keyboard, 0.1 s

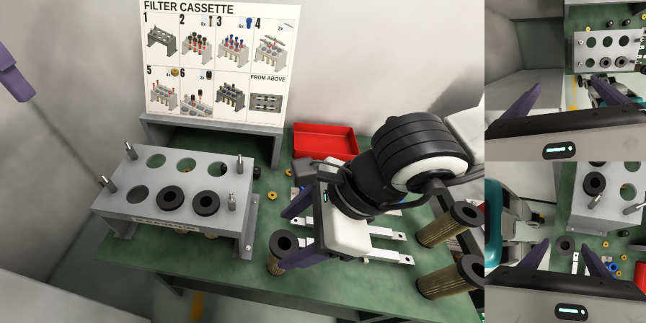R 85 400 159, -32 95 6, 17 0 99, 84. L -370 164 273, 0 100 0, 100 0 -5, 128. Base. Head 3 49. Camera 592, 0 76 65, 100 0 0

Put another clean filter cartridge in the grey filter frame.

R> f8
